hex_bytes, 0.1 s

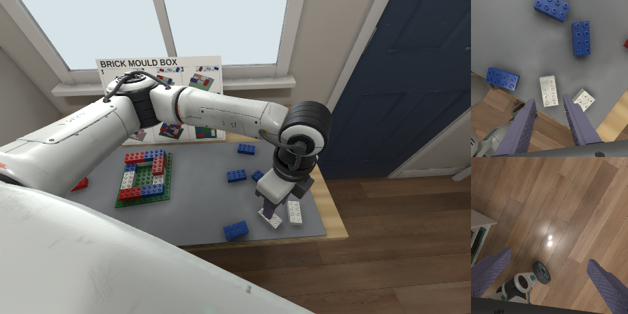R 539 409 -77, 0 100 0, 39 0 -92, 128. L 99 432 191, 0 100 0, 72 0 70, 45. Base. Head 22 51. Camera 530, 0 78 63, 100 0 0

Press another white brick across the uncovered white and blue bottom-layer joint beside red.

80080080080080080000080B7F7899801803819A50800800800800800
